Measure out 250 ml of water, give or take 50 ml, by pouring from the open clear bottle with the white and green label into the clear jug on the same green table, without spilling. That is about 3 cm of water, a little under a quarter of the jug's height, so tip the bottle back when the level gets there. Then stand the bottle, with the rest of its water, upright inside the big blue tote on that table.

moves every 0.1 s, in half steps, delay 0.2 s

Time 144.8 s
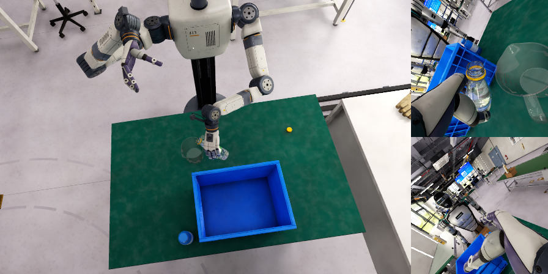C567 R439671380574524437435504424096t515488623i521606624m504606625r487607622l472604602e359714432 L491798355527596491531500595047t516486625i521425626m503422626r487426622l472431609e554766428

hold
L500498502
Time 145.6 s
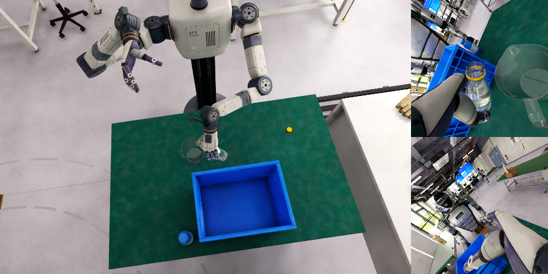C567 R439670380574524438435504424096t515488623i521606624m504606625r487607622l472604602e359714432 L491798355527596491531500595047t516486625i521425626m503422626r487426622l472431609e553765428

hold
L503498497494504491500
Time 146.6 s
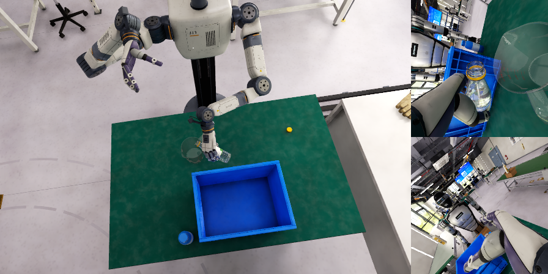C567 R439671380574524437435504424096t515488623i521606624m504606625r487607622l472604602e359714432 L494798352550584479536502593047t517486625i521425626m503422626r487426621l472431609e551764427

L502498500498500490500
L502496500498500490500
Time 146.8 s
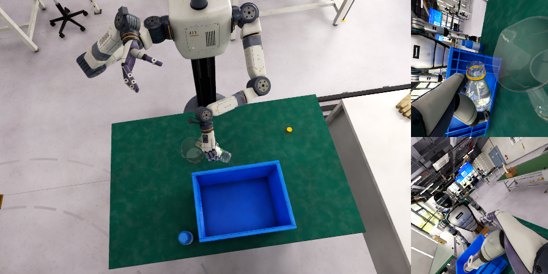C567 R439670380574524438435504424096t515488623i521606624m504606625r487607622l472604602e359714432 L494798352552582478536502593047t517486625i521425626m503422626r487426621l472431609e551763426

L500496502498500490500
L500496502496500491500
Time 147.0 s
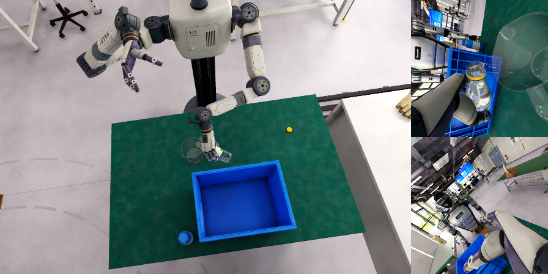C567 R439670380574524438435504424096t515488623i521606624m504606625r487607622l472604602e359714432 L495798352554581477536502593047t517486625i521425626m503422626r487426621l472431609e550763426

L500496500496500491500
L500496500498500490500
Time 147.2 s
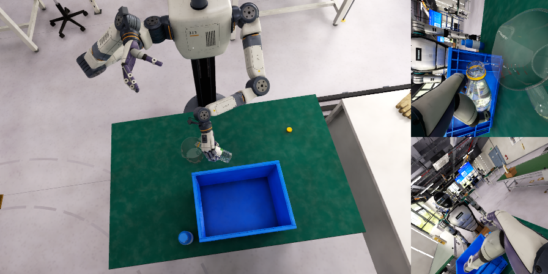C567 R439670380574524438435504424096t515488623i521606624m504606625r487607622l472604602e359714432 L495798352557579477536502593047t517486625i521425626m503422626r487426621l472431609e549763426

L500496500498500490500
L500496500498500492500
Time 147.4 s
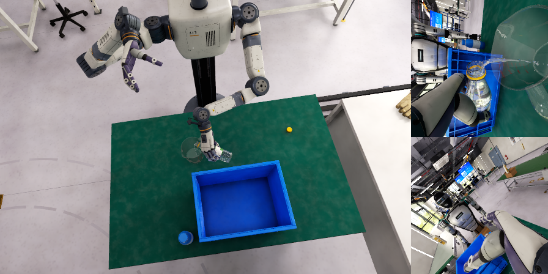C567 R439670380574524438435504424096t515488623i521606624m504606625r487607622l472604602e359714432 L495798352560576476536501593047t517486625i521425626m503422626r487426621l472431609e549762426

L500496500497500495500
L500496502499500494500
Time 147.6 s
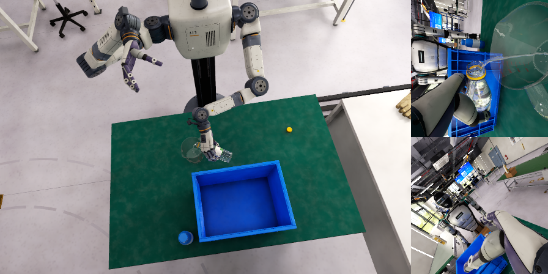C567 R439670380574524438435504424096t515488623i521606624m504606625r487607622l472604602e359714432 L495797352562575475536501593047t517486625i521425626m503422626r487426621l472431609e548762425

L500494502499500494500
L500494502498500492500
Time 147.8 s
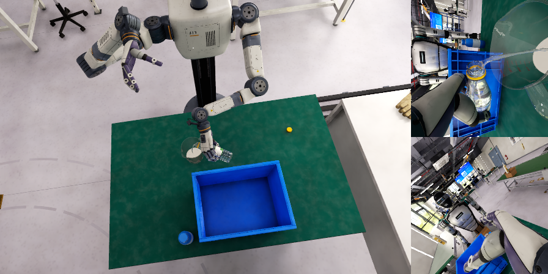C567 R439670380574524438435504424096t515488623i521606624m504606625r487607622l472604602e359714432 L495797352563573474536501593047t517486625i521425626m503422626r487426621l472431609e548762425

L500494500498500492500
L500496500499500494500
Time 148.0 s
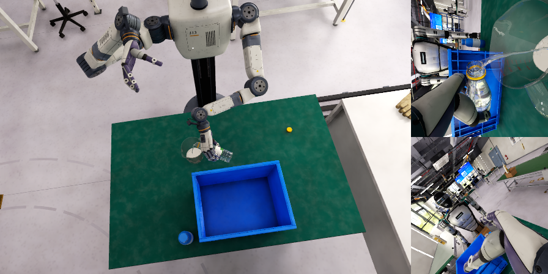C567 R439670380574524438435504424096t515488623i521606624m504606625r487607622l472604602e359714432 L496797352565572474536501593047t517486625i521425626m503422626r487426621l472431609e547762425

L500494500497500495500
L499496502497500495500
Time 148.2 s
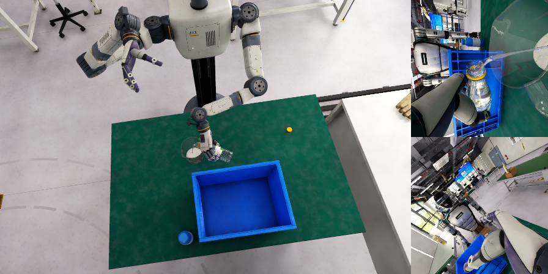C567 R439671380574524438435504424096t515488623i521606624m504606625r487607622l472604602e359714432 L496796352566570474536501593047t517486625i521425626m503422626r487426621l472431609e547761425

L499494502498500492500
L500494500498500492500
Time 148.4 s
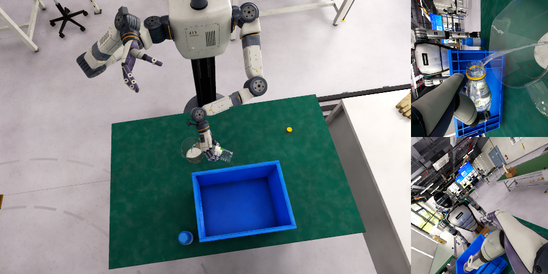C567 R439670380574524438435504424096t515488623i521606624m504606625r487607622l472604602e359714432 L496796352568569473536501593047t517486625i521425626m503422626r487426621l472431609e546761425

L500494500499500494500
L498496500499500494500
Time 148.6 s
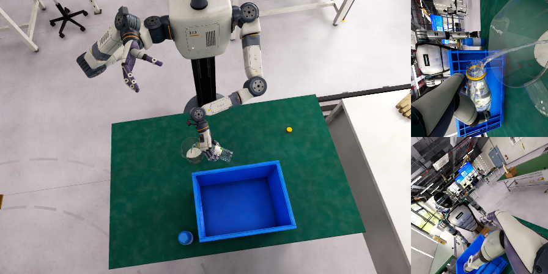C567 R439670380574524438435504424096t515488623i521606624m504606625r487607622l472604602e359714432 L496795352569567473536501593047t517486625i521425626m503422626r487426621l472431609e546761424

L498494500499500494500
L498494500496500493500
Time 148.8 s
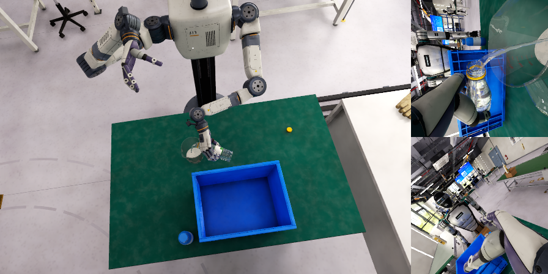C567 R439670380574524438435504424096t515488623i521606624m504606625r487607622l472604602e359714432 L496795352571565472536500593047t517486625i521425626m503422626r487426621l472431609e545761424

L500494502497500495500
L500496502499500494500
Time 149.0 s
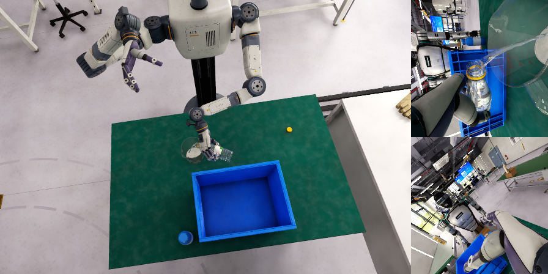C567 R439670380574524438435504424096t515488623i521606624m504606625r487607622l472604602e359714432 L496795352572563472536500593047t517486625i521425626m503422626r487426621l472431609e545760424

L500494500499500494500
L498496500498500492500e495490495
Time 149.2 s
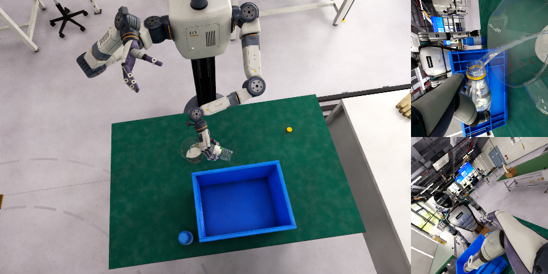C567 R439670380574524438435504424096t515488623i521606624m504606625r487607622l472604602e359714432 L496794352574561471536500593047t517486625i521425626m503422626r487426621l472431609e545760424

L498496500498500492500
L499496502499500494500
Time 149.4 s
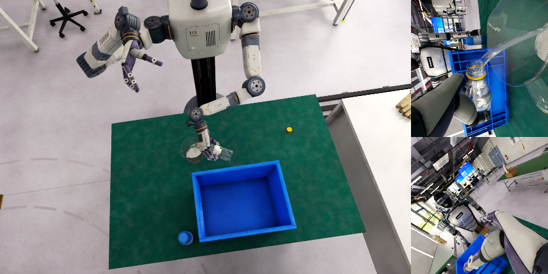C567 R439670380574524438435504424096t515488623i521606624m504606625r487607622l472604602e359714432 L496794352575560471536500593047t517486625i521425626m503422626r487426621l472431609e544760423

L499494502497500495500
L498494500497500495500
